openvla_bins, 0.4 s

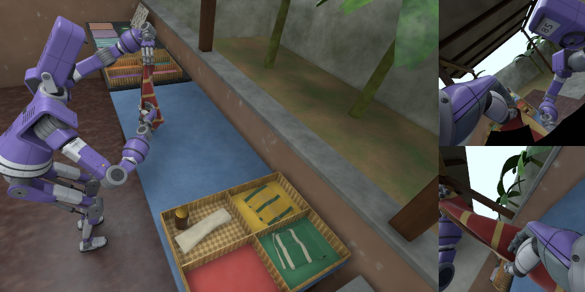R -440 -237 1392, -65 -64 41, 73 -39 56, 24, tips 15 27 124, 21 66 125, 4 68 125, -12 66 122. L -382 -433 1265, 2 99 14, -22 -14 97, 0, tips 15 -43 122, 21 -57 125, 4 -55 124, -13 -51 122. Base. Camera 1025, 11 -74 -66

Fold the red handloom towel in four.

132 127 130 130 115 117 27 129 134 127 128 123 128 128 124 128 128 124 128 128 128 128 128 128 128 0 128 128 128 128 128 128 128 128 128 128 128 128 128 128 128
